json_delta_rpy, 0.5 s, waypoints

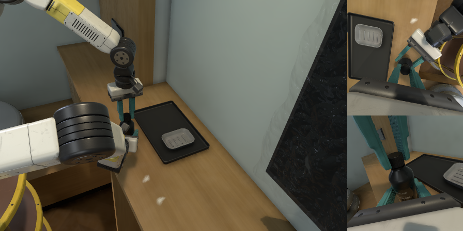R 658 86 52, 48 77 -42, 85 -53 0, 55. L 652 76 148, 0 0 -100, -100 4 0, 29. Camera 379 -696 849, 40 65 -65, 88 -47 7

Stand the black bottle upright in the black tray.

{"right": {"position": {"x": -0.4, "y": 0.7, "z": -0.2}, "rotation": {"roll": 0.0, "pitch": 0.1, "yaw": 0.2}, "grip": 0.41}, "left": {"position": {"x": -0.3, "y": -0.4, "z": -0.5}, "rotation": {"roll": 0.1, "pitch": -0.4, "yaw": -8.3}, "grip": 0.17}}
